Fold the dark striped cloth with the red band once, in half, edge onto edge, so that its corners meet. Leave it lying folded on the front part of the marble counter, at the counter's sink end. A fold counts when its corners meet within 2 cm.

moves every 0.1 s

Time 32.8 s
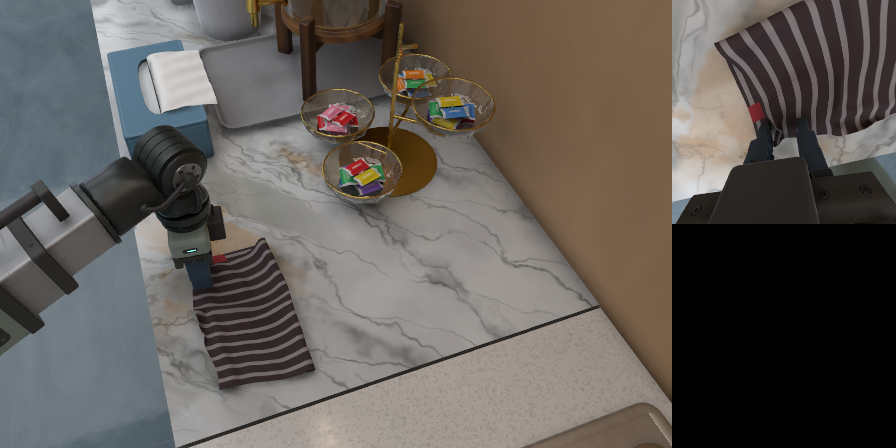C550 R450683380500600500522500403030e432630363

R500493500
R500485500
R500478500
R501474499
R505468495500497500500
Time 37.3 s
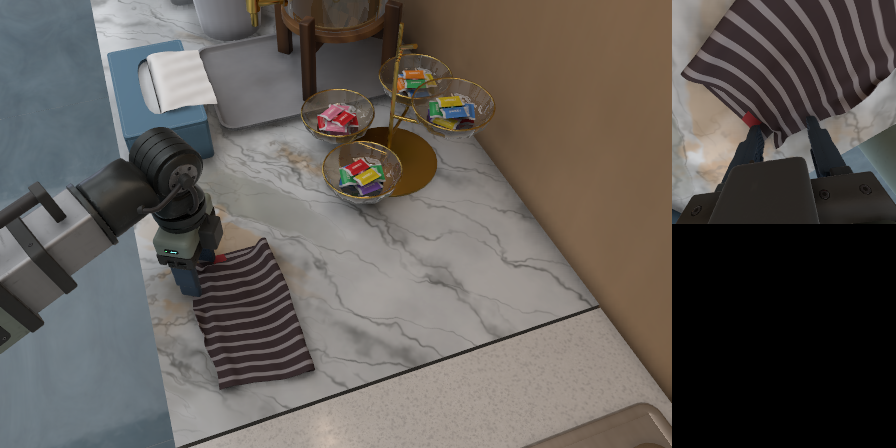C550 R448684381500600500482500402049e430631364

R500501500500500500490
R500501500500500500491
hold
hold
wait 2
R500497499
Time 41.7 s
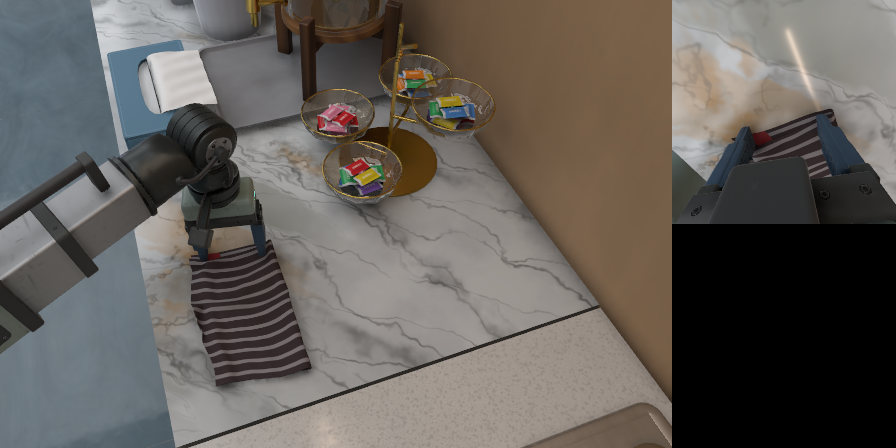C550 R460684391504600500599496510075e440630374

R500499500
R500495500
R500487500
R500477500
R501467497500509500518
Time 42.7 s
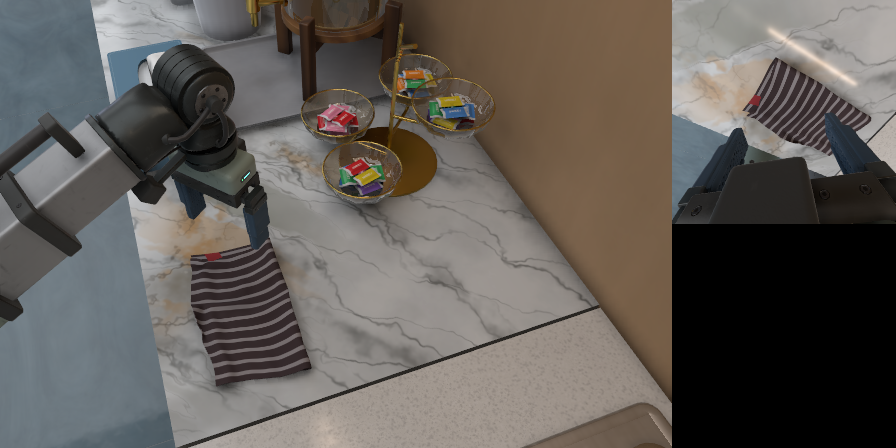C550 R463657381502600500586498449094e443607365

R511485460500539502500
R508492468500539502500
R506497480500531501500
R502500492500514500500
hold
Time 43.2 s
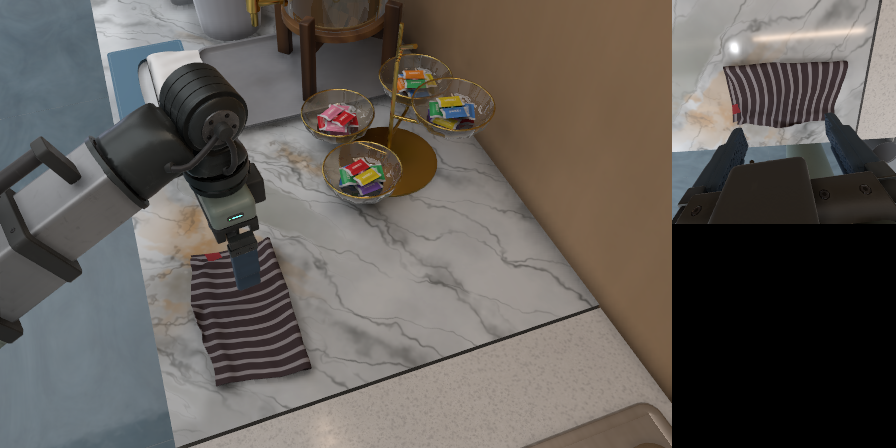C550 R467652366500600500544500410094e447603353

R500500500
hold
hold
hold
hold
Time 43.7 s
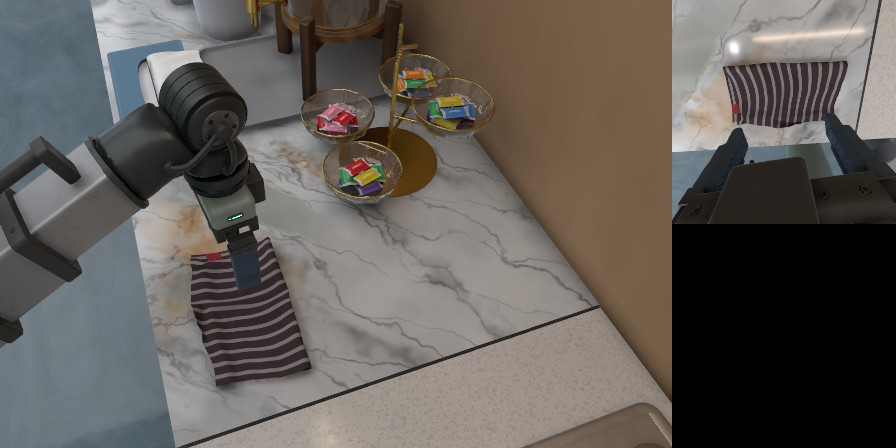C550 R467652366500600500544500410094e447603353

hold
hold
hold
hold
hold
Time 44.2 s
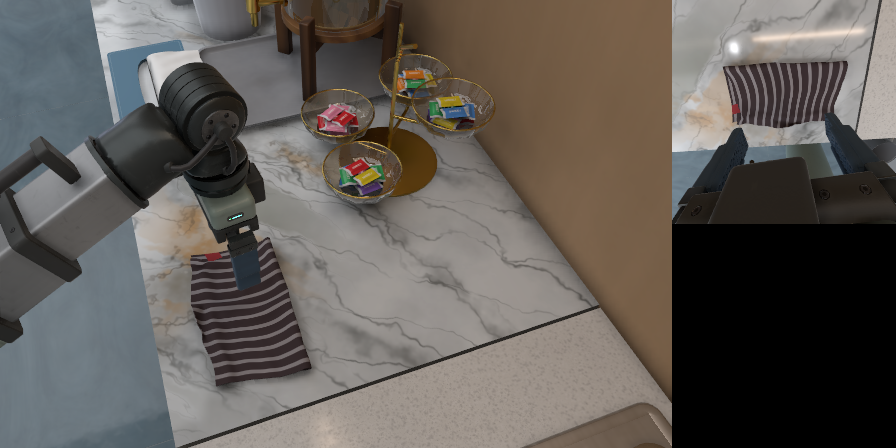C550 R467652366500600500544500410094e447603353

done
